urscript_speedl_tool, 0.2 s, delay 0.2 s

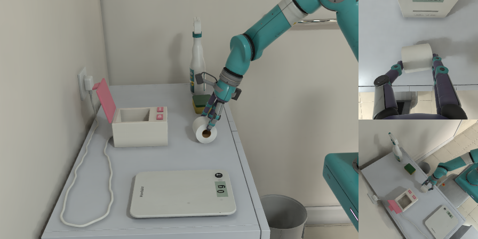R 69 462 1021, -43 90 2, -5 -5 100, 52, tips 0 -33 124, 10 32 132, -10 34 132. Camera 1320, -1 41 91, 100 3 0

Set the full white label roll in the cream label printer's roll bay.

speedl(in_tool([0.009, 0.002, -0.014, 0.00, 0.00, 0.00]), a=5)
rq_move(166)
set_thumb([0.000, 0.000, 0.000])
set_index([0.000, 0.000, 0.000])
set_middle([0.000, 0.000, 0.000])
